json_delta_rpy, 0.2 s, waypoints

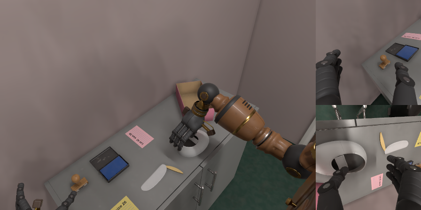R 536 -243 92, 16 32 -93, 0 95 33, 94, tips 0 -59 146, 23 53 147, 0 53 147, -23 53 147. L 665 256 166, 83 -46 -31, -55 -74 -39, 126, tips 0 76 145, 23 -74 147, 0 -74 147, -23 -74 147. Camera 190 206 788, 55 -50 -67, -70 -71 -5

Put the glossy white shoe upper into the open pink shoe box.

{"right": {"position": {"x": -0.4, "y": 6.4, "z": -19.4}, "rotation": {"roll": 0.0, "pitch": -0.1, "yaw": -0.4}, "grip": 0.62, "thumb": {"thumb_x": 0.0, "thumb_y": 7.0, "thumb_z": 0.0}, "index": {"index_x": 0.0, "index_y": -11.0, "index_z": 0.0}, "middle": {"middle_x": 0.0, "middle_y": -11.0, "middle_z": 0.0}, "ring": {"ring_x": 0.0, "ring_y": -11.0, "ring_z": 0.0}}, "left": {"position": {"x": -0.1, "y": -0.1, "z": 0.0}}}
